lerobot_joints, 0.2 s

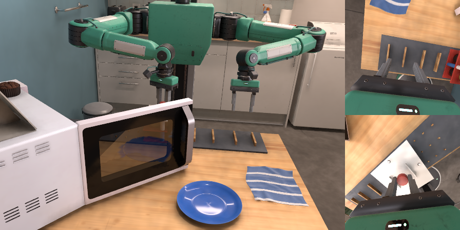R joints 89 24 -97 104 -93 83 -70, 525 -31 159, 0 0 -100, -49 -87 0, 30. L joints 87 66 -99 126 -111 74 -117, 506 300 152, 26 0 -97, 0 -100 0, 62. Torso joints 604. Base. Camera 1708 94 634, -91 -7 -41, -9 100 4
{"right_j1.pos": 88.9, "right_j2.pos": 23.6, "right_j3.pos": -96.8, "right_j4.pos": 104.5, "right_j5.pos": -92.9, "right_j6.pos": 83.1, "right_j7.pos": -69.7, "right_grip.pos": 27, "left_j1.pos": 87.2, "left_j2.pos": 65.9, "left_j3.pos": -98.6, "left_j4.pos": 125.7, "left_j5.pos": -111.1, "left_j6.pos": 74.4, "left_j7.pos": -116.5, "left_grip.pos": 57, "t1.pos": 604.0, "forward.pos": 0.0, "left.pos": 0.0, "turn_left.pos": 0.0}

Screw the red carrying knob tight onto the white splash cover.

{"right_j1.pos": 88.7, "right_j2.pos": 23.5, "right_j3.pos": -97.0, "right_j4.pos": 105.2, "right_j5.pos": -93.2, "right_j6.pos": 83.0, "right_j7.pos": -68.9, "right_grip.pos": 0, "left_j1.pos": 87.2, "left_j2.pos": 65.9, "left_j3.pos": -98.6, "left_j4.pos": 125.7, "left_j5.pos": -111.1, "left_j6.pos": 74.4, "left_j7.pos": -116.5, "left_grip.pos": 57, "t1.pos": 604.0, "forward.pos": 0.1, "left.pos": 0.1, "turn_left.pos": 0.0}
